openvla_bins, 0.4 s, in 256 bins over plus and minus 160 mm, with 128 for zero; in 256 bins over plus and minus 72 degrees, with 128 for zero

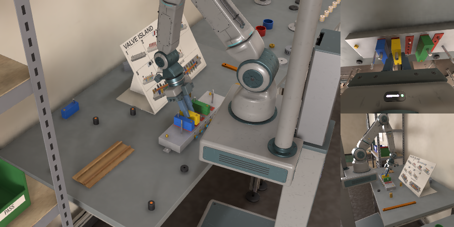R 68 -6 1749, 36 86 36, 56 -51 65, 21. Base. Camera 1148, 0 -79 -62

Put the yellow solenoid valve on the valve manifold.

128 131 130 128 128 128 1 128 128 128
